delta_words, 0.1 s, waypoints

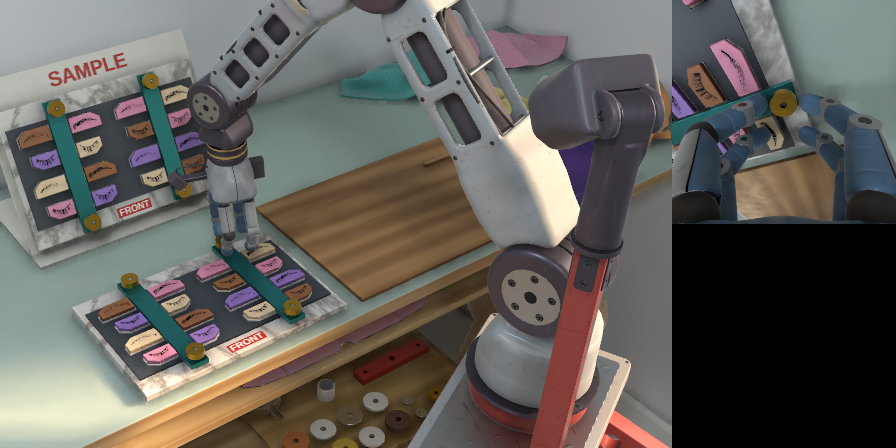R -108 1004 1338, 6 100 2, -32 0 95, 30, tips 19 -23 147, 18 23 147, -18 22 147, -18 -23 146. Base. Camera 1051, 3 59 81, 100 -5 0

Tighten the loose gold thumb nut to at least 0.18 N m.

R left 5 up 1 away 7 ccw 30 close 1t500500500i500501500m500499500r500500500 B500500500
